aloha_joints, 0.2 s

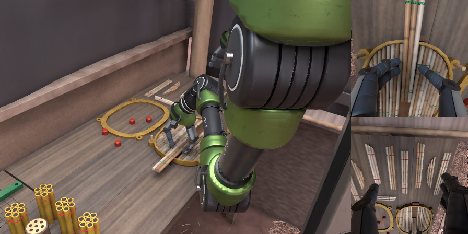R joints 63 22 107 36 -104 134, 362 -639 162, 0 0 -100, -100 0 0, 126, tips 0 -75 146, 12 74 147, -12 74 147. L joints -63 16 92 -36 -88 -129, 373 -188 37, 1 9 -100, 100 -7 0, 38, tips 0 28 146, 12 -27 146, -12 -27 146. Torso joints 597. Base. Camera 52 601 675, 34 -78 -53, -90 -43 5
[-1.092, 0.275, 1.613, -0.627, -1.543, -2.248, 0.30, 0.000, 0.028, 0.146, 0.012, -0.027, 0.146, -0.012, -0.027, 0.146, 1.105, 0.378, 1.861, 0.634, -1.819, 2.335, 1.00, 0.000, -0.075, 0.146, 0.012, 0.074, 0.147, -0.012, 0.074, 0.147, 0.597, 0.000, 0.000, 0.000]

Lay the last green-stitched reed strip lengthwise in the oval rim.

[-1.080, 0.245, 1.637, -0.629, -1.533, -2.257, 0.30, 0.000, 0.028, 0.145, 0.012, -0.027, 0.146, -0.012, -0.027, 0.146, 1.105, 0.378, 1.860, 0.634, -1.818, 2.334, 1.00, 0.000, -0.075, 0.146, 0.012, 0.074, 0.147, -0.012, 0.074, 0.147, 0.597, 0.000, 0.000, 0.000]
